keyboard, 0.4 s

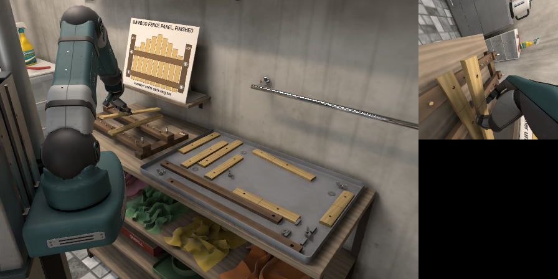R -348 535 1294, 45 84 31, -71 12 69, 18, tips 15 24 124, 16 70 125, 6 45 63. Base. Camera 650, 0 46 89, 100 0 0

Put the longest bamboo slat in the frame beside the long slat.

> a3 f28 w30 q1 l1 x15
